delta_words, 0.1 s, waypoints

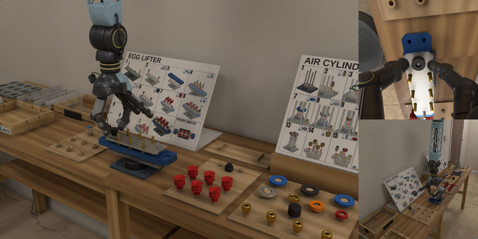R -207 483 1184, -1 100 0, 69 1 72, 32, tips 0 -29 175, 30 123 159, 0 27 178, -30 125 157. Base. Camera 1381, 0 36 93, 100 1 0

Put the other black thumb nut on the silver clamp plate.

R right 1 up 23 near 1 tipaway 0 open 1t500499500i500502498m500501500r500499500 B500500500
